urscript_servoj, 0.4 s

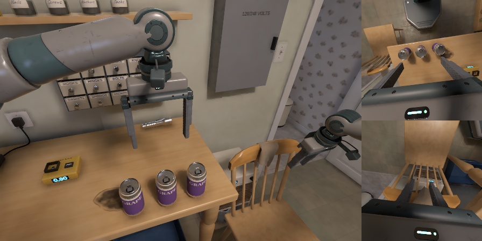R joints 70 91 -83 100 85 -62 11, 495 -650 894, 26 0 -96, 1 100 0, 50. L joints 104 4 -79 92 105 -101 91, 514 -94 1155, 0 0 -100, 0 100 0, 128. Torso joints 715. Camera 140 -30 1459, 79 -25 -55, -30 -95 0
servoj([1.2197, 1.5859, -1.4525, 1.7498, 1.4755, -1.0773, 0.1947]) # right
rq_move(155) # right
servoj([1.8177, 0.0724, -1.3744, 1.6131, 1.8303, -1.7676, 1.5908]) # left
rq_move(0) # left
set_torso([0.715])

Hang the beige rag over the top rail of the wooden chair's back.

servoj([1.2497, 1.6597, -1.3947, 1.7781, 1.5323, -1.1629, 0.1358]) # right
servoj([1.8173, 0.0717, -1.3749, 1.6111, 1.8293, -1.7677, 1.5888]) # left
